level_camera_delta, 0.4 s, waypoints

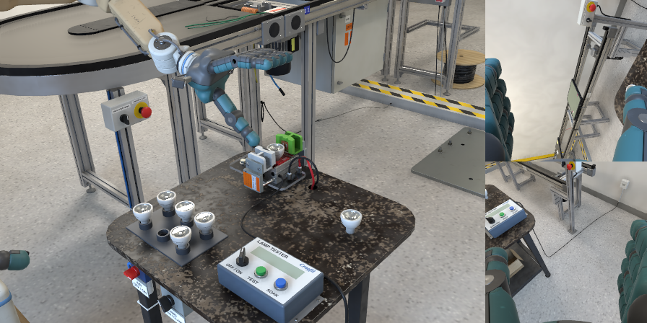R -370 482 495, 87 50 3, -2 8 -100, 156, tips 0 -96 181, 43 93 184, 14 93 184, -14 93 184, -43 93 184. L 15 418 1017, 80 25 -55, -29 96 3, 156, tips 0 97 180, 43 -93 183, 14 -93 183, -14 -93 183, -43 -93 183. Camera 1527, -3 49 87, 100 6 0

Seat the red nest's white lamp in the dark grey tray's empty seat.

R499500499500500500500 L582512642441417518500
